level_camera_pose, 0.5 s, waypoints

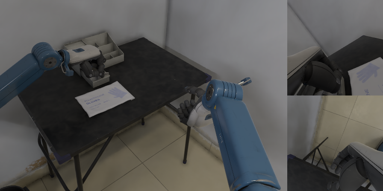R 198 611 714, -31 29 90, 19 95 -24, 36, tips 15 24 176, 30 84 178, 6 79 178, -17 82 173, -39 88 155. L -178 627 907, 34 90 27, -62 43 -66, 0, tips 45 -79 117, 26 -60 174, 9 -62 106, -14 -57 94, -31 -55 84. Camera 683, 1 64 77, 100 -2 0
R549653429469529590519595476036t500500500i500500500m500500500r500500500l500500500 L455657477534590527438543434000t500500500i500500500m500500500r500500500l500500500

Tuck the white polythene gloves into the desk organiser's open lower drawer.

R550653429469529590519595476036 L455660477532591526437541434000t488513499i495475507
